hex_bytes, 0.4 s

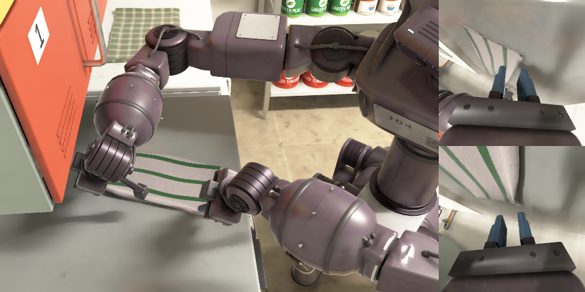R -274 697 605, -48 76 45, -21 39 -90, 24. L -8 695 533, -41 80 44, -22 38 -90, 24. Camera 1605, 1 71 71, 100 -1 0

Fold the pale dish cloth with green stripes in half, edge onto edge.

8CF5EA54A67078B93C2969976A94B56457F78F3299
